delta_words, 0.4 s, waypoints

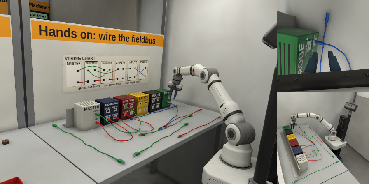R 309 400 1729, -10 98 18, 86 18 -48, 26. Base. Camera 510, 1 21 98, 100 -6 0

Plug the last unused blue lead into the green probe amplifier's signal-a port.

R right 57 down 43 away 74 tipnear 2 cw 12 tipleft 3 B500500500
